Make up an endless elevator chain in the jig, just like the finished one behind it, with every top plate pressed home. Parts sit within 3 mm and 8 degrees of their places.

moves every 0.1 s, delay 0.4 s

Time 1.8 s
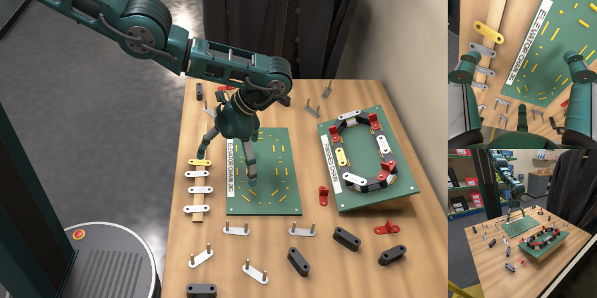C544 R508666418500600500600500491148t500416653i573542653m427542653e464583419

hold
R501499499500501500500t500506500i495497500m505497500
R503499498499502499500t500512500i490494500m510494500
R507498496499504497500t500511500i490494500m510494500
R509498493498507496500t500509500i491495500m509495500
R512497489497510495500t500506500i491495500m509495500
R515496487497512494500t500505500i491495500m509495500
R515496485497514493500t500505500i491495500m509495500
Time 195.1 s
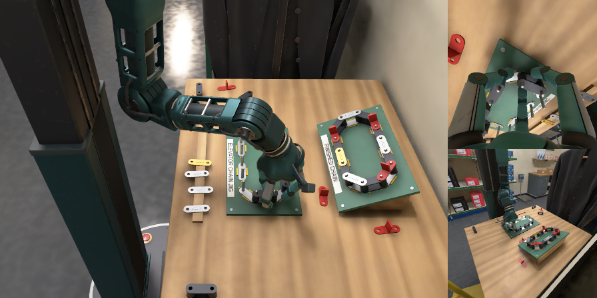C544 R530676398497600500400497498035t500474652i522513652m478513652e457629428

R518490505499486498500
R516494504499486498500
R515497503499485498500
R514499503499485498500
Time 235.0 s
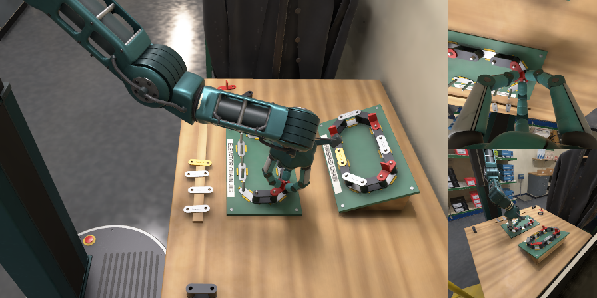C544 R535666399495600505467504406014t500485652i513507653m487508653e470597400

hold
R500500497500501500500t500495500i505503500m495503500
R498500494500502500500t500489500i510506500m490506500
R494501488500504500500t500488500i511506500m489506500
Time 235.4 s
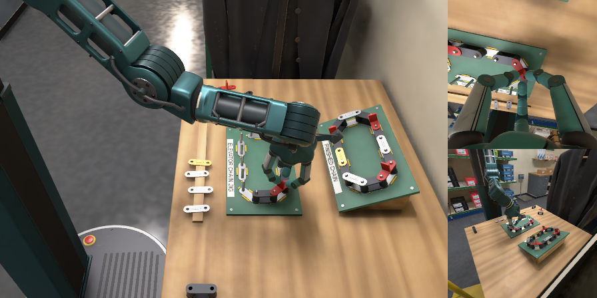C544 R535663400495600506467504406014t500485652i513507653m487508653e470597401

R490502483500507500500
R487502478499510499500
R485501475499512499500
R484501474499514500500
R484502475499515501500
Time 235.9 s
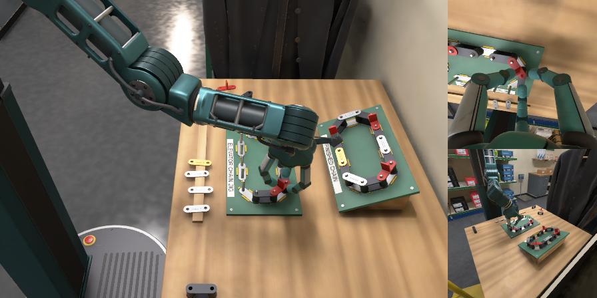C544 R534664397495600506464504407032t500475652i521512652m479512652e468598400

R484502476499516500500
R484502477499516500500
R485503478499516500500
R486504478498516500500
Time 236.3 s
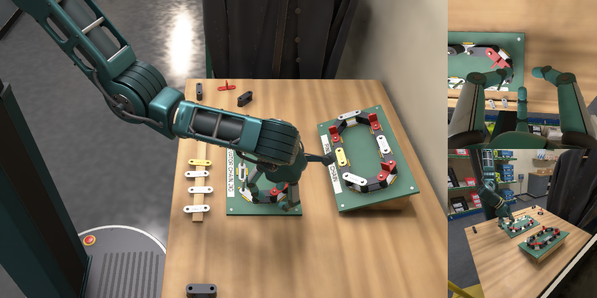C544 R527664387497600505448503414040t500472652i524514653m475514653e460604397

R485503478498516500500
R485503479499515500500
R486503480499515500500
R486504480499516500500
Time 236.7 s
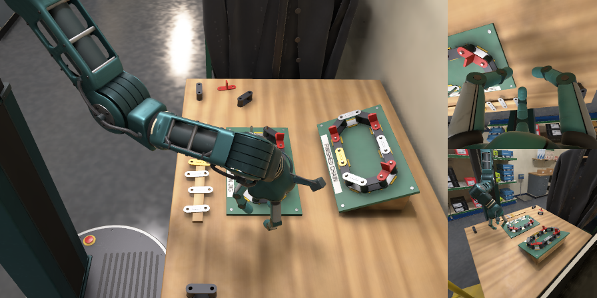C544 R520665377498600505430502429040t500472652i524514653m475514653e452608396

R486503479499516500500
R485503478499516500500
R484503477498516500500
R484504477498516500500
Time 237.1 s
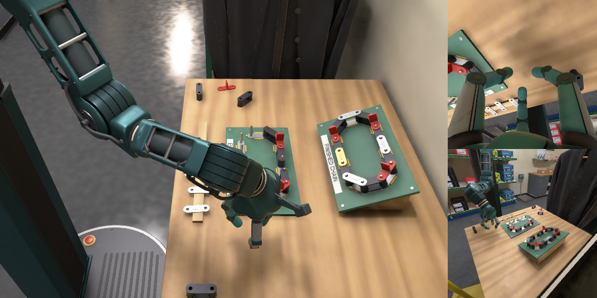C544 R514667368499600504415501447040t500472652i524514653m475514653e446611395

R484503476499516500500
R483504475499515500500
R483504475499513500500
R484504477499511500500
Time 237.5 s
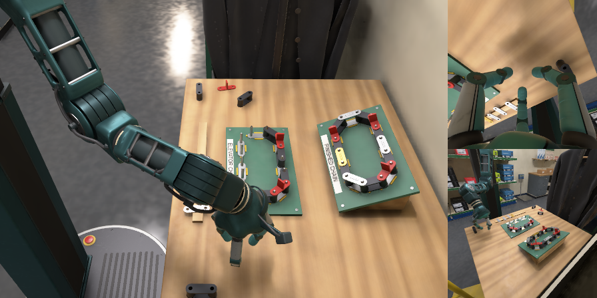C544 R508668360500600503406501467040t500472652i524514653m475514653e441614395

R487505482499508501500
R490506487499506501500
R494506491
R497507495
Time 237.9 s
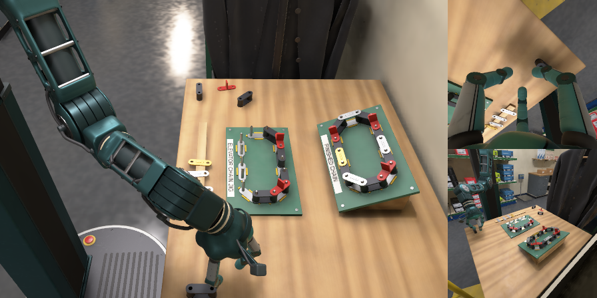C544 R500670348501600501400501491040t500472652i524514653m475514653e437615394

R500506498
R500505500500501500500
hold
R500501500
